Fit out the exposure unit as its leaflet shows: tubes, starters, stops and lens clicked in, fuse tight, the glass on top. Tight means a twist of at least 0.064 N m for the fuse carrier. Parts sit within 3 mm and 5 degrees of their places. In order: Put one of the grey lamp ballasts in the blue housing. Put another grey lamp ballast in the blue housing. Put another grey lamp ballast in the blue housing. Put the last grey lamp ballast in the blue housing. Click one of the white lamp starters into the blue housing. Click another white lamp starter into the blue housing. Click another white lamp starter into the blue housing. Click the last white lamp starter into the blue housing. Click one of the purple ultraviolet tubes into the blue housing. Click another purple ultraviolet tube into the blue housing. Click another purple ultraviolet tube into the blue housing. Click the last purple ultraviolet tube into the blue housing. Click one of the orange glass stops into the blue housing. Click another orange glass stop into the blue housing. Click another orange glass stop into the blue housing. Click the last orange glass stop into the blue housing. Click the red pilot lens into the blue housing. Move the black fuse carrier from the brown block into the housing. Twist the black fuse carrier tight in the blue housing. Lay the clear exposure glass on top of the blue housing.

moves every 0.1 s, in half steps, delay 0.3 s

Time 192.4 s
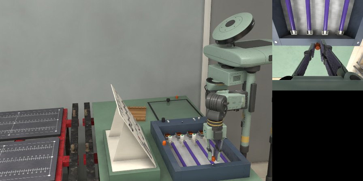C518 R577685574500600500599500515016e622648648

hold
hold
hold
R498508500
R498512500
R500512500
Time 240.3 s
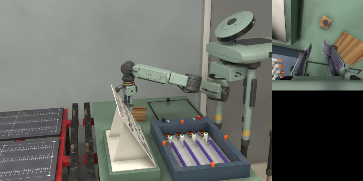C518 R482682710501600501458499591038e569639694

R488540497498492502500
R498530496
R500516496
hold
R500502500
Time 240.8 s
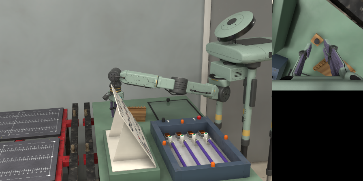C518 R466693711500600501438500578038e555647705

hold
hold
hold
R502512500
R502526498
R502534498
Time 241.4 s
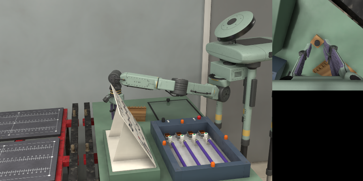C518 R466694711500600500438500578038e555647704

R500530500
R500522500
R502514500500500500462
R502508498
R500504498
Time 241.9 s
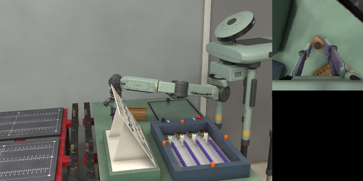C518 R467701711500600500438500578038e556649702

hold
hold
R500492502
R500480502
R500460500
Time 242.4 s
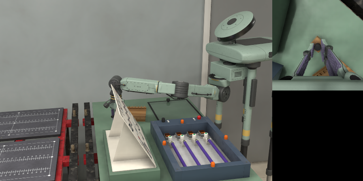C518 R467702711500600500438500578020e556650702

R500448498
R500450500
R500462500
R500480500
hold
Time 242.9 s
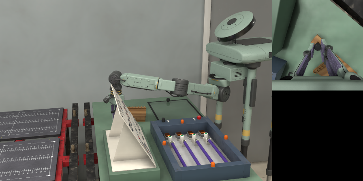C518 R467694711500600501438499578019e556647703

R500500500
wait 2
R512476497
R527454493
R559440486
R586448477
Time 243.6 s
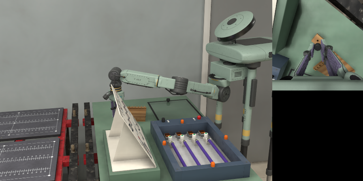C518 R467690711500600500438500578019e555645705

R608460471
R620472470
R627482469
R625490469e608504437
R627496467e610520438
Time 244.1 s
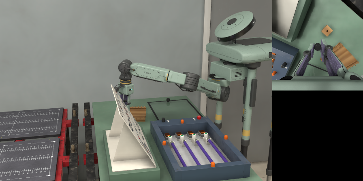C518 R484678706499600500438500578019e572636693

R625500465e612516452
R612500470e603508469
R594500474
R566506481
R539514488
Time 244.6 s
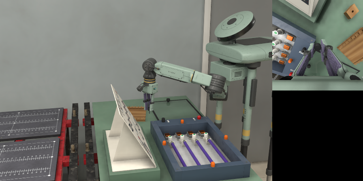C518 R517675698499600500438499578019e603635677

R516518496
R504516500
R500510500
hold
hold
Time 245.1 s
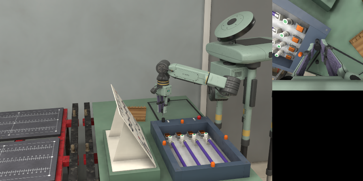C518 R533678694500600500438500578019e618638673

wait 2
R500506500
R502510498
R502510498
R500508500
hold
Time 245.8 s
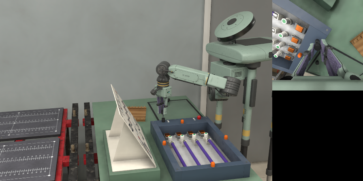C518 R533679694500600500438500578019e618638673

R498502500
R500502498
hold
R502504498
R502504500
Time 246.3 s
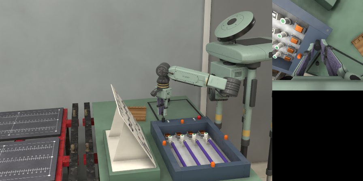C518 R533680694500600500438500578019e618639673

R500504500
R498504500
R498508500
R500514500
R500516500
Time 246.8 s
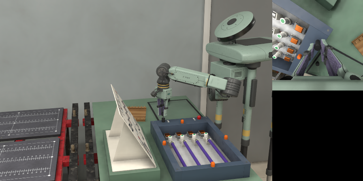C518 R533681693500600500438500578019e619639673

R500514500
R500510500
R500506498
hold
hold
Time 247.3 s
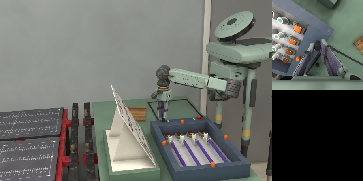C518 R533685694500600500438500578019e619641672

hold
R498504498498534500500
R498504498498572500500
R498504498500600500500
R498504500500610500500e493526491
R498506500500616502500e498512496
R498506500500620502500e502500500
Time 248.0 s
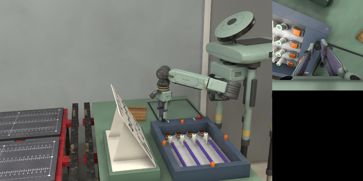C518 R533685694500600500467500594019e617645670

R498506498500616500500e500500500
R498504498500616500500e500498500
R500506498500620500500e500504498
R500506500500618500500e498508498
R500506500500618500500e500502500
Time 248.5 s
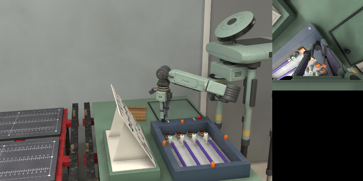C518 R533685694500600500557500582019e617646670

R500504498500616500500e500506498
R500504498500616500500e502500500
R500504498500618500500e500500500
R500504498500616500500e502494502
R500504498500614500500
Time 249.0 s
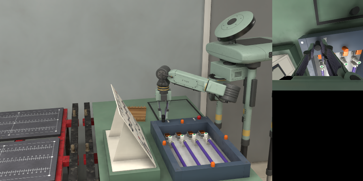C518 R533685694500600500599500490019e617646670

R500504498500604500500e502500500
R500504498500590500500e504494502
R498504498500554500500
hold
hold
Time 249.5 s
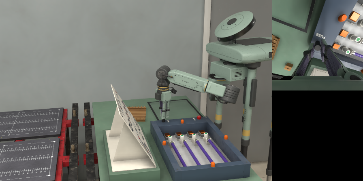C518 R533685694501600500542500409019e617646670

hold
R498504498500502500515
R498504498500502500514
hold
hold
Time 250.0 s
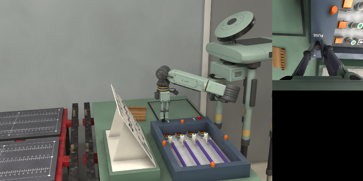C518 R533685694501600500519500402020e617646670

hold
hold
R500500500500480502500
R500500500500448502500
R502500500500418500500
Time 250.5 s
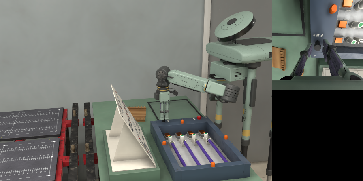C518 R533685694501600500519500402033e617646670

R500500500500398500500
R500500500500390500500e512456517
R500500500500388500500e507474509
R500500500500386500500e504490504
R498500500502386500500e500506498
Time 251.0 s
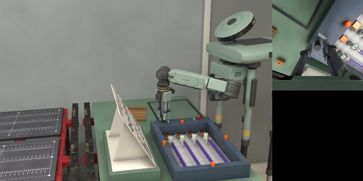C518 R533685694500600500581500441033e619639673

R500498500500388500500e502498502
R500500500500388500500e500504498
R500500500500386500500e502496502
R498500500500384500500e500500500
R500500500500386500500e500500500
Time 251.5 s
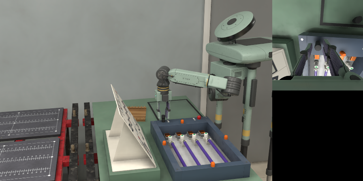C518 R533685694500600500595500530033e620638673

R500500500500386500500e500508496
R500500500500386500500e500500500
R500500500500386500500e500496502
R500500500500384500500e500506498
R500500500500386500500e500500500
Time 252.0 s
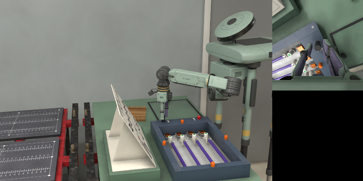C518 R533685694500600500522500597033e620638673

R500500500500386500500e498502498
R500500500498386500500e500494502
R500500500500386500500e498500500
R500500500500384500500e498498502
R500500500500386500500e496506498
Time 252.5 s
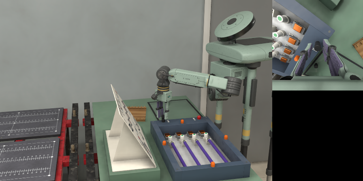C518 R533685694500600500420500560033e620638673

R500500500500384500500e498496502
R500500500500392500500e498504498
R500498500500404500500
R500500500500430500500e500490504
R500500500500466500500
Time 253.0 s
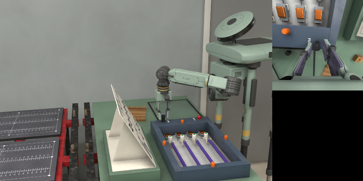C518 R533685694500600499405500470033e620638673

hold
R500500500
hold
hold
R500500500500500500467
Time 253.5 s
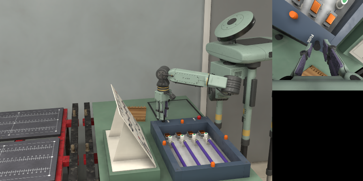C518 R533685694500600500425500434033e620637674

hold
hold
hold
hold
hold
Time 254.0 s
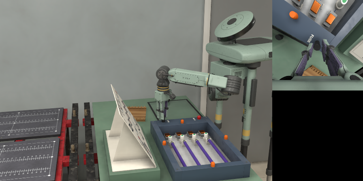C518 R533685694500600500425500434023e620636674

R498500498500506500500
R498500498500534500500
R498500498500568500500
R498500498500594500500
R498500498500608500500
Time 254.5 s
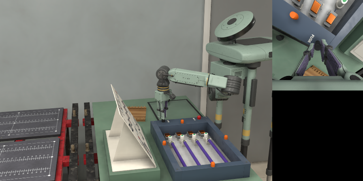C518 R533685694500600500422500438019e620637674

R498500498500616500500
R498500498500616500500e493528491
R498500498500614500500e496514496
R498500498500616500500e500500500
R498500498500614500500e500500500
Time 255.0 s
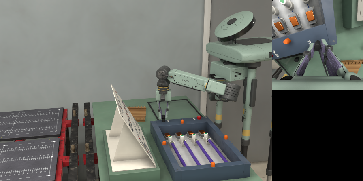C518 R533685694500600500403500523019e617645670

R498500498500616500500e502494502
R496500498500616500500e500500500
R496500500500614500500e498506498
R496500500500616500500e500500500
R498500500500614500500e500500500
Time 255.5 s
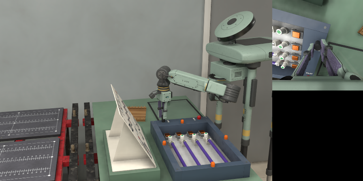C518 R533685694500600500471500596019e617646670

R498500500500614500500e502498500
R498500500502616500500e498510496
R498500500502616500500e500500500
R498500500500614500500e498502500
R498500500500616500500e502494502
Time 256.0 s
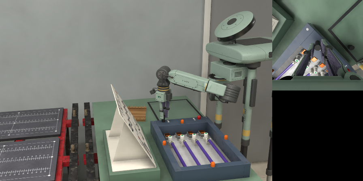C518 R533685694500600500568500573019e617646670

R498500500502616500500e498500500
R498500500500614500500e502494502
R500500500500614500500e498506498
R500500500500612500500e498500500
R500500500500610500500e498498500
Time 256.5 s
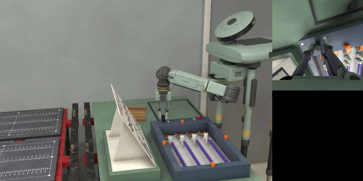C518 R533685694500600500594500467019e617646670

R500500500500604500500
R500500500500588500500
R500500500500552500500
R500500500500520500500
hold
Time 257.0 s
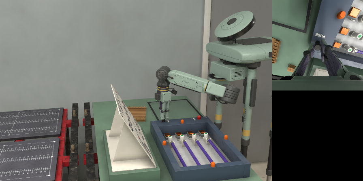C518 R533685694500600500535500406019e617647670

hold
R500500498500500500515
R500500498500500500514
hold
hold
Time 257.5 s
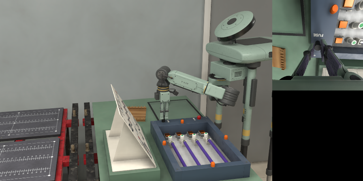C518 R533685694500600500520500402019e616650669

hold
hold
R500500502500494500500
R500500502500466500500
R500500500500432500500
R500500500500408500500e513464511
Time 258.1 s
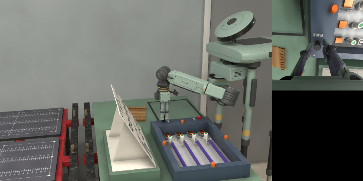C518 R533685694500600500520500402033e616650669

R500500500500394500500
R500500500500390500500
R500500500500390500500
R500498500500388500500e509474511
R500498500500388500500e507488505
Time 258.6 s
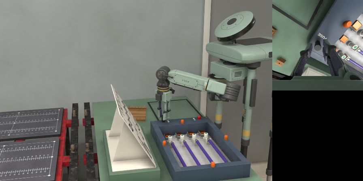C518 R533685694500600500574500433033e618643671

R500500500500388502500e502504498
R500500500500386502500e502500500
R500500500500390500500e500504498
R500500498500388500500e500496502
R500500500500388500500e500504498
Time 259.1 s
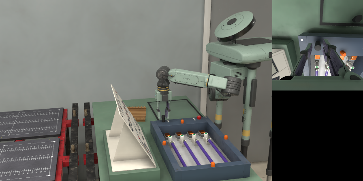C518 R533685694500600500593500538033e620638673

R500500500500386500500
R498500500500390500500e500504498
R500500500500388500500e500504498
R500502500500388500500e500510496
R500500500500390500500e500498500
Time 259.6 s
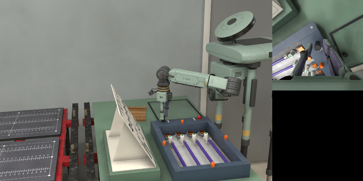C518 R533685694500600500516500599033e620637673

R500500502500388500500e500502498
R502500500500386500500e502496502
R500500500500388500500e500502500
R500498500500390500500e500496502
R500500500500400500500e498504498
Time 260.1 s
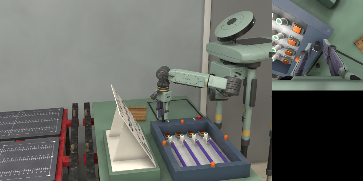C518 R533685694500600500431500572033e620638673

R500500500500416500500
R500500500500450500500
R500500500500480500500
hold
hold
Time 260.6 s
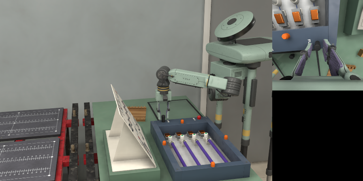C518 R533685694500600500401500488033e620638673

R500500500500500500467
hold
hold
hold
hold
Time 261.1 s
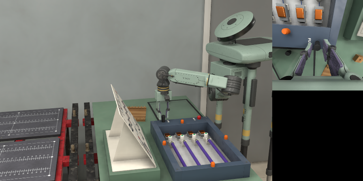C518 R533685694500600500402500479032e620637674

hold
R498500500500506500500
R498500500500536500500e493520491
R498500500500572500500
R498500500500598500500
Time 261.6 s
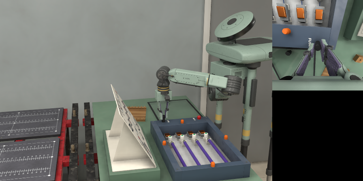C518 R533685694500600500402500480019e620637674

R498500500500612500500
R496500500500618500500
R496500500500620500500e493518495
R496500500500620500500e498506498
R496500500500622500500e502494502
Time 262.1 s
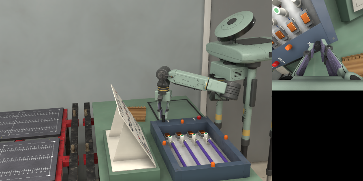C518 R533686694500600500410500543019e618644671

R496500500500618500500e500502500
R496500500500618500500e500496502
R496500500500622500500e498500500
R498500500500622500500e502496500
R498500500502620500500
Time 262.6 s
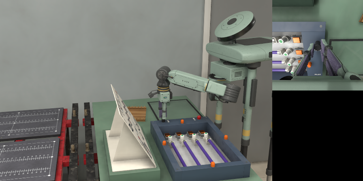C518 R533686694500600500496500600019e617646670

R498500500502618500500e500500500
R498500500500620500500e498502500
R498500500500620500500e502494502
R498500500502618500500e498502500
R498500500500620500500e502494502
